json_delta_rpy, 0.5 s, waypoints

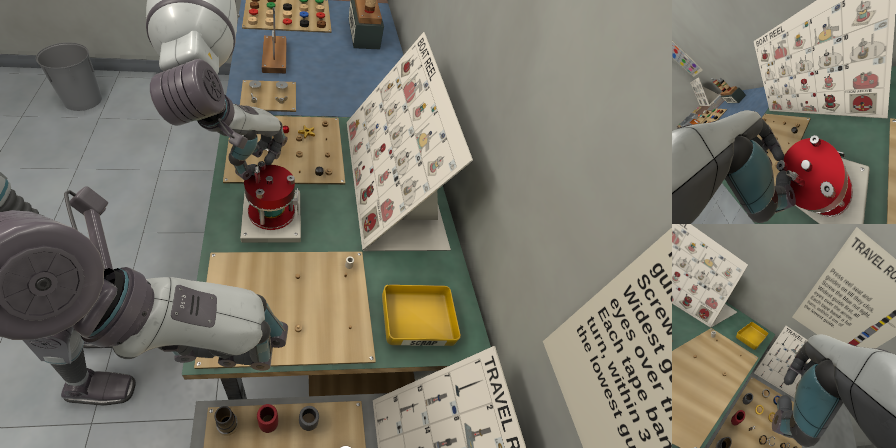R 572 -405 229, 1 0 -100, 100 -1 1, 10, tips 24 37 133, 26 79 135, 9 55 92. L 585 35 106, 0 -2 -100, -66 -75 1, 9, tips 24 -38 133, 26 -79 135, 9 -55 93. Base. Camera 643 -603 728, 11 62 -78, 99 -7 8

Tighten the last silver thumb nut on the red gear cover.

{"right": {"position": {"x": -0.3, "y": 0.4, "z": -0.1}, "grip": 0.09, "thumb": {"thumb_x": 0.1, "thumb_y": 0.1, "thumb_z": 0.0}, "index": {"index_x": -0.5, "index_y": -0.3, "index_z": -0.2}, "middle": {"middle_x": -0.1, "middle_y": 0.0, "middle_z": 0.1}}, "left": {"position": {"x": -0.5, "y": 0.0, "z": -0.9}, "rotation": {"roll": 1.1, "pitch": 0.0, "yaw": 2.3}, "grip": 0.00, "thumb": {"thumb_x": 0.5, "thumb_y": -8.0, "thumb_z": -2.3}, "index": {"index_x": 0.7, "index_y": 7.1, "index_z": -2.1}, "middle": {"middle_x": -0.5, "middle_y": 0.8, "middle_z": -0.6}}}
